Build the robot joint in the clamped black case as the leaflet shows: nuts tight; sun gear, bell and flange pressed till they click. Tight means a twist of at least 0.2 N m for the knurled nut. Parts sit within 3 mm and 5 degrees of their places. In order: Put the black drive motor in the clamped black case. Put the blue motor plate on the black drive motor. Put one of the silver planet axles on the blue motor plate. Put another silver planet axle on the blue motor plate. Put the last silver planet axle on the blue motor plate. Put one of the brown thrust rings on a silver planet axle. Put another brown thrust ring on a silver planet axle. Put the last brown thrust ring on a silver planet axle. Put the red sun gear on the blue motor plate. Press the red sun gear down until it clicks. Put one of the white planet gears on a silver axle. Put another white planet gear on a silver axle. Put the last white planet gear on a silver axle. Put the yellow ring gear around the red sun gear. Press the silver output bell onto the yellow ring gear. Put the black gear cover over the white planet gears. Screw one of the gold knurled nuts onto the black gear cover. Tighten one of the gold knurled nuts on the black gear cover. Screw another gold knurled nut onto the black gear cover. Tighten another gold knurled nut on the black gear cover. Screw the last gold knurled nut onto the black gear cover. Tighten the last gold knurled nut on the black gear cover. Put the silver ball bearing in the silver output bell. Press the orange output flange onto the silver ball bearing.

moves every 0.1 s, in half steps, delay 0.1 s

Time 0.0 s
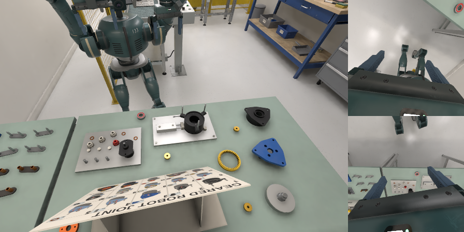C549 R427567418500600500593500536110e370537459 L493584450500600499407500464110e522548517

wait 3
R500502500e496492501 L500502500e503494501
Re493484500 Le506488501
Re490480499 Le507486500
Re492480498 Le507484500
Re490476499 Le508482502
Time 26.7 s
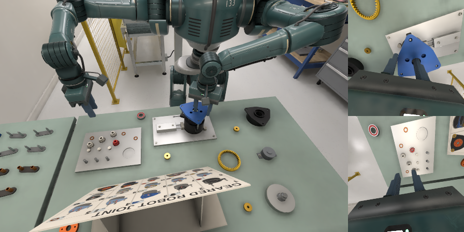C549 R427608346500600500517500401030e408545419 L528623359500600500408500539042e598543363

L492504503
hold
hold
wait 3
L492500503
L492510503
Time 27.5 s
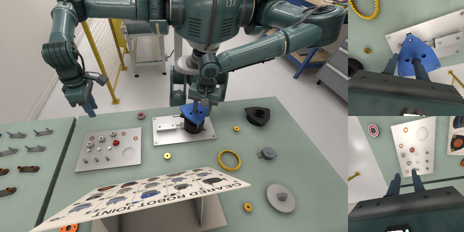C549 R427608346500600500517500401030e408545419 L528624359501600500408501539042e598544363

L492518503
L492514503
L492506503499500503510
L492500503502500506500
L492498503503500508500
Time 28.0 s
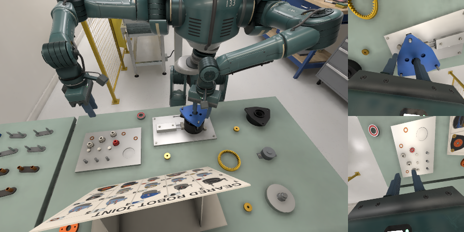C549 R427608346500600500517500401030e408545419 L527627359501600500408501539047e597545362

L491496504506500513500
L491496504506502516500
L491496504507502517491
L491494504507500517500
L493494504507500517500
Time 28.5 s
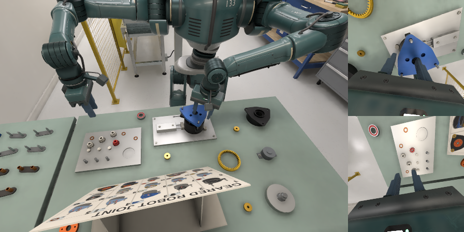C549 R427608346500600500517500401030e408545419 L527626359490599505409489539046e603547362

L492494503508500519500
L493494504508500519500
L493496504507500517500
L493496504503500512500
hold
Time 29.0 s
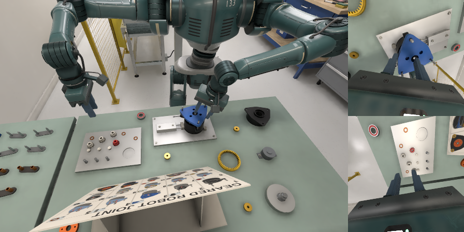C549 R427608346500600500517500401030e408545419 L528625358477597510411475538043e611551363

hold
L489500505500502500500
L487500506501502497504
L486500507499500496500
L484500508497500495507
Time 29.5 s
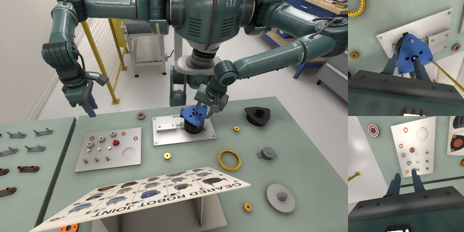C549 R427608346500600500517500401030e408545419 L527625359479597509410477538048e611551363

L487502506497500495500
L487504506498500494503
L486504507
L487504506500502500500
L487506506499502498500
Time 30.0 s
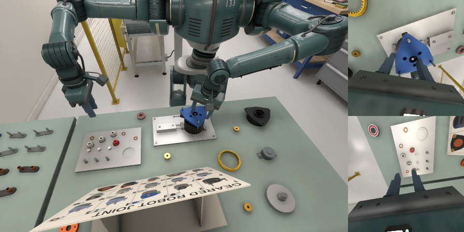C549 R427608346500600500517500401030e408545419 L526626359486599506409485538057e605549362

L486512507498500497506
L486518507497500495500
L493520504498502494500e477500498
L493518504499502496500
L492516503499500498500
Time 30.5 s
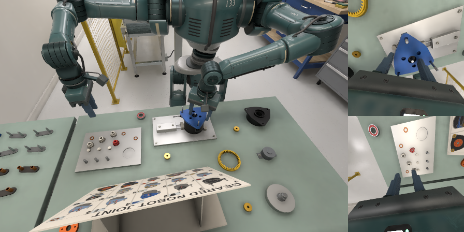C549 R427608346500600500517500401030e408545419 L525630360493600504408492539064e600549362

L492516503
L493514504
L493508504
L493508504
hold
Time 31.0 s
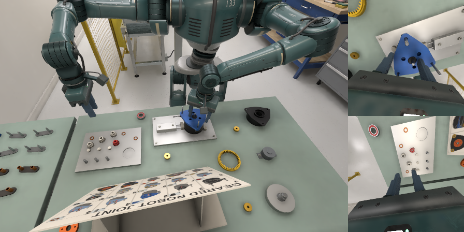C549 R427608346500600500517500401030e408545419 L525633360493600503408493539064e598550362

L495506503500500500509
hold
hold
hold
hold
hold
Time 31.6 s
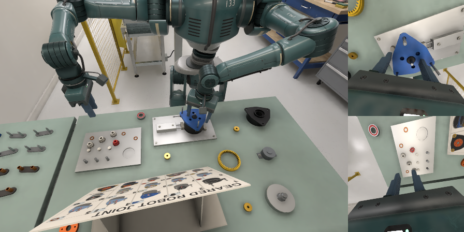C549 R427608346500600500517500401030e408545419 L524633360493600503408492539073e598550362

R504512488500500500494 L500490500
R507528474 L500474500
R510546454 L502448499
R515560439 L506430498502498499500
R519566434 L527434487502490499500
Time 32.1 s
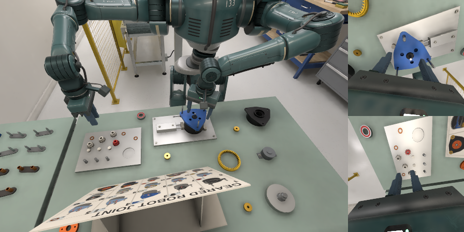C549 R429615339500600500517500401024e411545413 L525625360493600503408492539073e599547362

R519568434 L553450474499480498500
R517568433 L578468465499470498500e569472516
R515566437 L589482460501466497500e576482519
R511556456 L595488458499464496500e575488522
R506544477 L595486458499464496500e570488525
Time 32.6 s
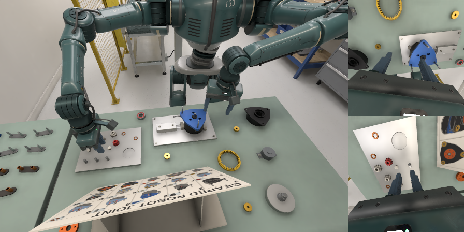C549 R433633322500600501517500401024e422551393 L542615352494600501402494516073e614540366

R501524490 L593486459499464496500e568490529
L594486456501464497500e564494531
L595488458501464497500
L596486457499464496500
L595488458501464494500
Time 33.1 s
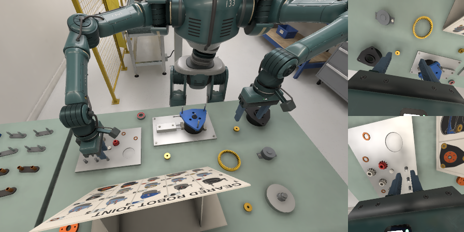C549 R434638320500600500517500401024e426555390 L568611340497600500402497482073e633538374

L591488460502466496500
L585488462501468497500
L578488465501470497500e526498521
L546492479501482497500e512494511
hold
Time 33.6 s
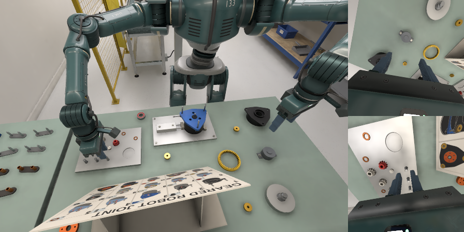C549 R434638320500600500517500401024e425555390 L591608329499600500411499454073e643538381

hold
hold
L500502500
hold
hold
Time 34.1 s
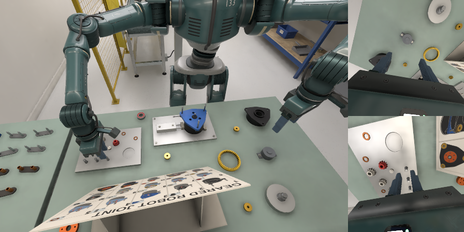C549 R433638320500600500517500401024e426555390 L591608329500600500412500453073e644538381

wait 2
R500518500
R499534498
R499542498
R499538498
R500530500
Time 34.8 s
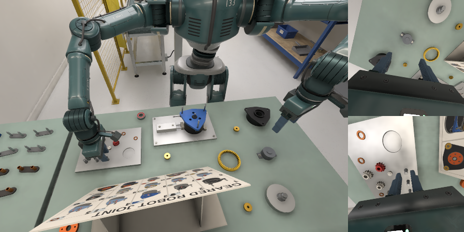C549 R433644320500600500517500401024e427558388 L591608329500600500412500453073e644538381

R500520500
R500510500
hold
hold
R498500501500500500476
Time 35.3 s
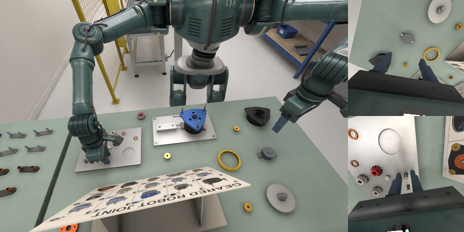C549 R433648320500600500517500401024e428560387 L591608329500600500412500453073e644538381

hold
hold
hold
hold
hold
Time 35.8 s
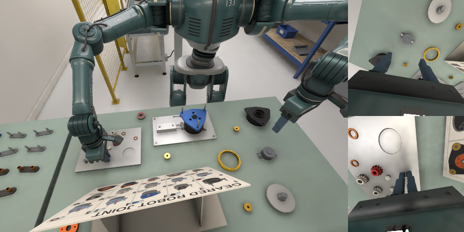C549 R433648320500600500517500401009e428560388 L591608329500600500412500453073e644538381

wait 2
R500488500
R502472499
R506448501
R514432507
R542440520
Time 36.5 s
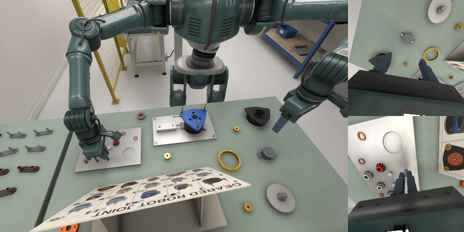C549 R434640320500600499517499401009e426557389 L591608329500600500412500453073e644538381

R573458533e491462511
R587468540
R591468542
R591470542
R592470540
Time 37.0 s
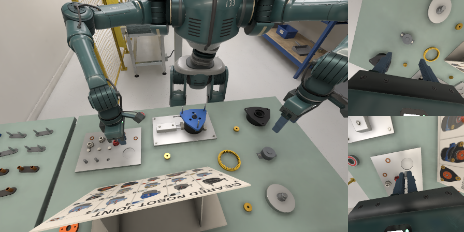C549 R455629330500600499517499401009e423548393 L591608329500600500412500453073e644538381

R592470540
R593468541e518470488
R592470544
R594470543
R592470540
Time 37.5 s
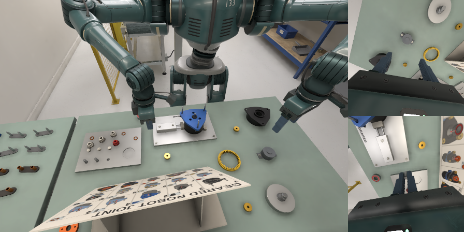C549 R480621341500600500517500401009e427541390 L591608329500600500412500453073e644538381

R593472541
R594476543
R593484541e555476468
R590494541
R583504538
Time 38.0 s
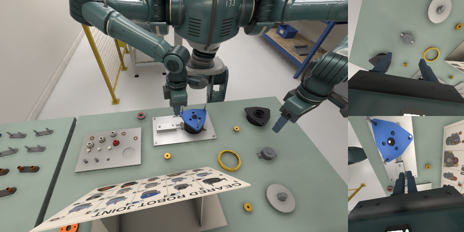C549 R505615352500600500517500401009e439535382 L591608329500600500412500453073e644538381

R565518529
R542532520
R520544508
R506550501
R500542500
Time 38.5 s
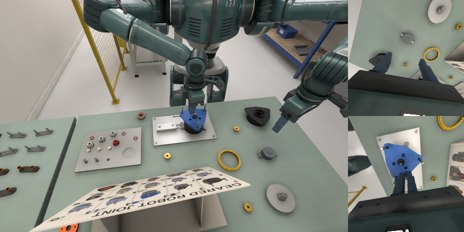C549 R518622358500600500517500401009e450537375 L591608329500600500412500453073e644538381

R498530501
R500514500
hold
hold
R500504500
R500508500
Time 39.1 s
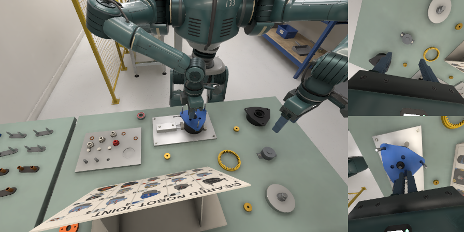C549 R517628358500600500517500401009e451541374 L591608329500600500412500453073e644538381

R500512500
R500512500
R500512500
R500512500
R500510500
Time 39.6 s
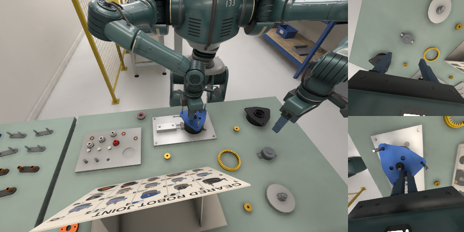C549 R517630358500600500517500401009e452542373 L591608329500600500412500453073e644538381

R500506500
hold
hold
R500504500500500500510
R500504500500500500506
hold
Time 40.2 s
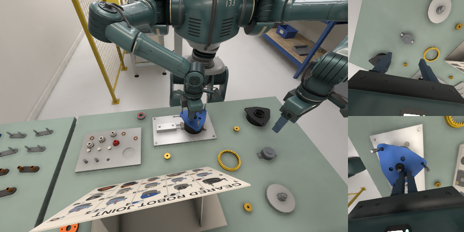C549 R517632358500600500517500401011e452543373 L591608329500600500412500453073e644538381

hold
hold
hold
R500486500
R500472500
R497448499e495466511
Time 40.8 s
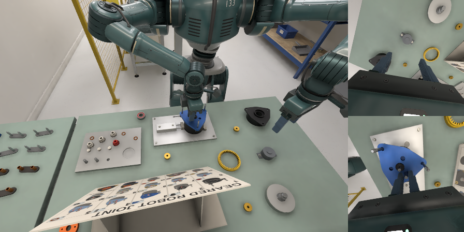C549 R517630358500600500517500401015e452543373 L591608329500600500412500453073e644538381

R491434497500500500510
R466444485 L500500500
R434468474
R414490466
R407500462
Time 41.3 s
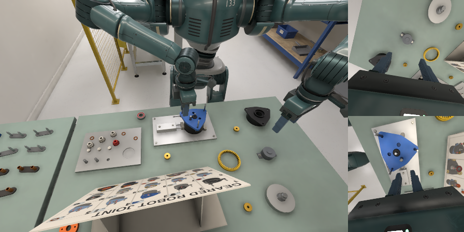C549 R508618354501600500517500401025e444536379 L591608329500600500412500453073e644538381

R403508459
R403514459e453512534
R404518461
R406520460
R407522462
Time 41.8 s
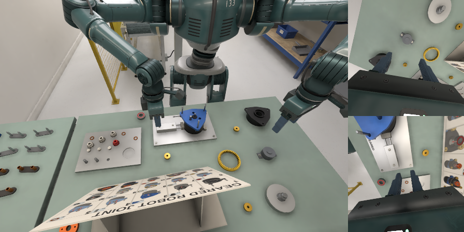C549 R482621343501600500517500401025e429539389 L591608329500600500412500453073e644538381

R407522462
R406520460
R407520462
R407520462e492514506
R407522462e497514499
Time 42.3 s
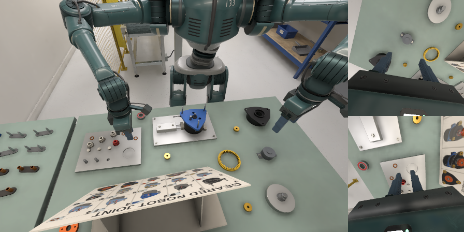C549 R456627333501600500517500401025e422546394 L591608329500600500412500453073e644538381

R407520459
R406522460
R406520460
R411522464
R436526473
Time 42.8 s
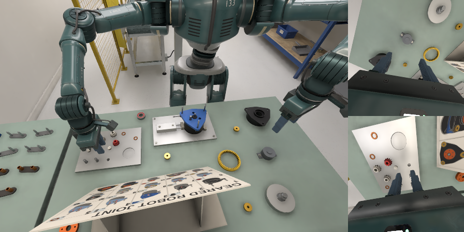C549 R430633322501600500517500401025e423552393 L591608329500600500412500453073e644538381

R464528483
R486518493
hold
hold
R502518499500502500500
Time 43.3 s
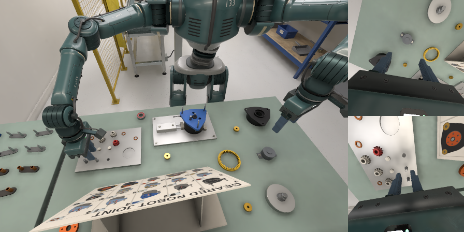C549 R423637319500600500517500401025e425557390 L591608329500600500412500453073e644538381

R501536497
R499542498
R499538498
R502530499
R500520500
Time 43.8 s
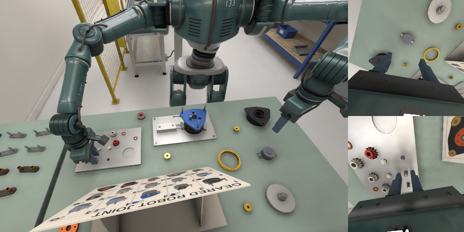C549 R423646319500600500516500401025e427561388 L591608329500600500412500453073e644538381

R497510499
hold
hold
R500500500500500500476
R500500500
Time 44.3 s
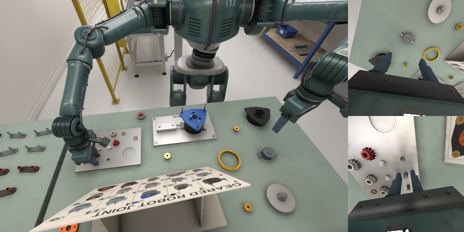C549 R423648319500600500516500401019e428563387 L591608329500600500412500453073e644538381

hold
hold
hold
hold
R500486500
R503470501
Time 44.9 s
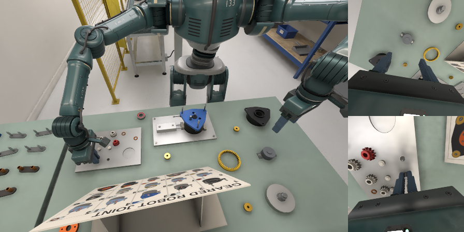C549 R423648319500600500516500401009e428563387 L591608329500600500412500453073e644538381

R507446503
R518430509e484452516 Le500500500
R551440521
R583460533
R596470539
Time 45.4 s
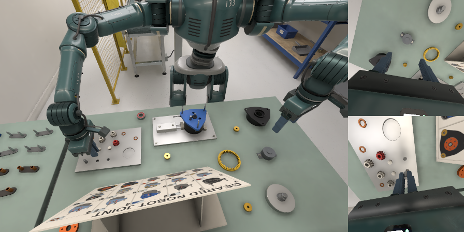C549 R429635321500600499516499401009e424553391 L591608329500600500412500453073e644538381

R601470538
R601472538
R601472538e510472493
R602472540
R601472538
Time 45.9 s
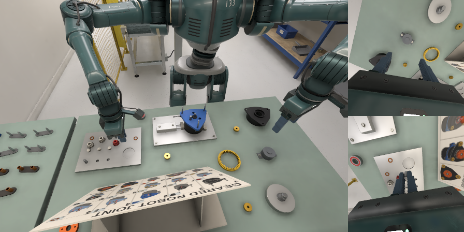C549 R458626332500600500516500401009e423544393 L591608329500600500412500453073e643538381

R601472538
R598472538
R601470538
R601472538e543468471
R601474538500500500500e548472468
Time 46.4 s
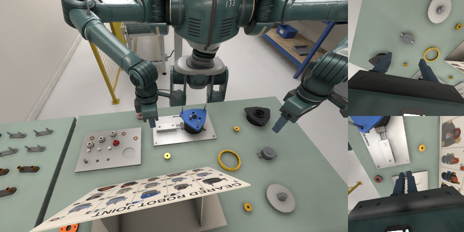C549 R482619342500600500516500401009e429540389 L591608329500600500412500453073e643538381

R602478540e556478465
R602488540e562482463
R602494540
R602500540
R598504538
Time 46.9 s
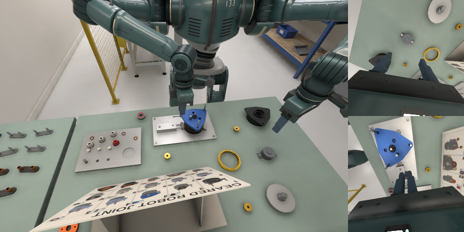C549 R510614352500600500516500401009e445533379 L591608329500600500412500453073e643538381

R577516528
R552530520
R526544509
R508550502
R500544500e512518492
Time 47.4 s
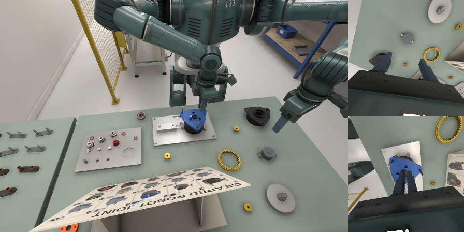C549 R528620359500600500516500401009e460536372 L591608329500600500412500453073e643538381

R498534501
R500516500
hold
R499500498
hold
R500500500
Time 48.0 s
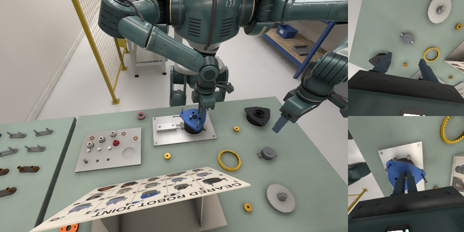C549 R528628359500600500516500401009e461539371 L591608329500600500412500453073e644538381

hold
R500502500
R500506500
R500510500
R500510500
R500512500
R500512500
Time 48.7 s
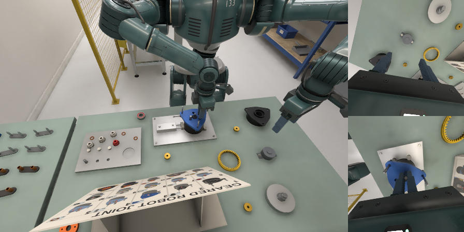C549 R528629359500600500516500401009e462540370 L591608329500600500412500453073e644538381

R500512500
R500514500
hold
hold
R500502500500500500510
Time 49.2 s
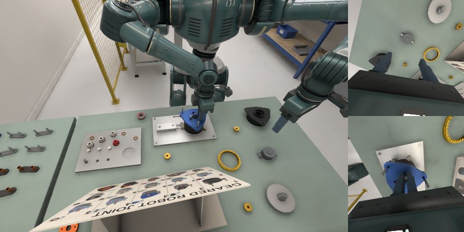C549 R528632359500600500516500401009e462542370 L591608329500600500412500453073e644538381

R500502500500500500506
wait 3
R500500500
hold
hold
R500488500
R500470500
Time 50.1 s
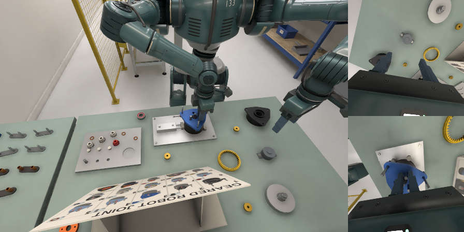C549 R528632359500600500516500401015e462542370 L591608329500600500412500453073e644538381

R497444499
R487428495500500500510
R456446484
R422474473
R403494467e424496534
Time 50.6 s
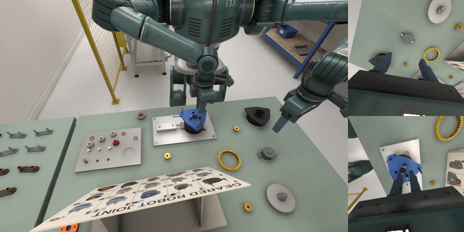C549 R524619357501600500516500401023e456535374 L591608329500600500412500453073e644538381

R396500464
R397502461
R397508461
R396514464
R395518462
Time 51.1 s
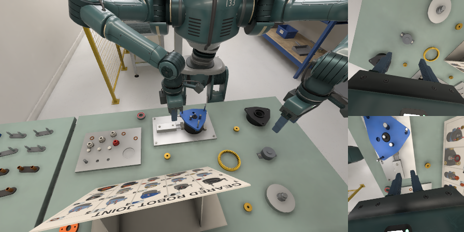C549 R497619348501600500516500401025e436537384 L591608329500600500412500453073e644538381

R398518463e462516530
R399520464e468512528
R399518462
R398518463
R399520464
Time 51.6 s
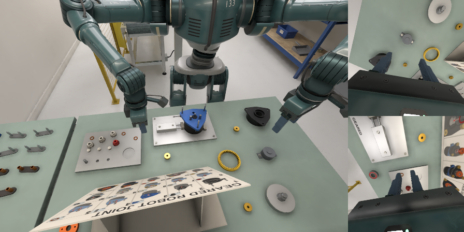C549 R468624338501600500516500401025e424542393 L591608329500600500412500453073e644538381

R398520463
R399518462
R399518462
R398520463
R399520464e511520481
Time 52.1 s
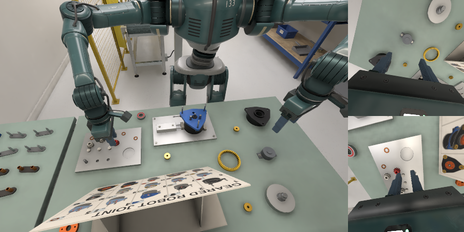C549 R440629328501600500516500401025e421548396 L591608329500600500412500453073e644538381

R398518463
R403520464
R429526473
R457528483
R483518492
